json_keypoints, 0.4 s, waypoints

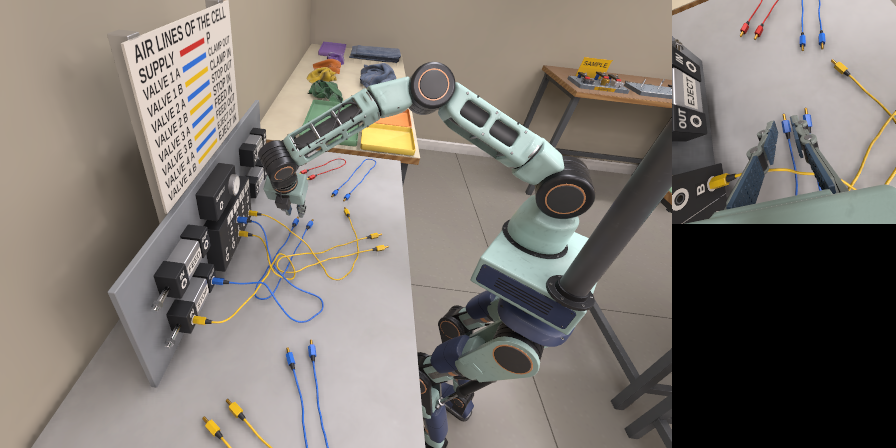R 595 250 62, 26 -46 -85, -87 -50 0, 25. Base. Camera 3 850 692, 46 -63 -62, -76 -64 8
{"arm": {"points": [563.0, 305.6, 163.7, 614.2, 261.5, 62.1, 574.9, 239.1, 62.1]}, "base": [0.0, 0.0, 0.000]}

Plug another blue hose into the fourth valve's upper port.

{"arm": {"points": [567.6, 307.3, 124.1, 616.5, 260.8, 22.3, 576.4, 239.8, 22.8]}}
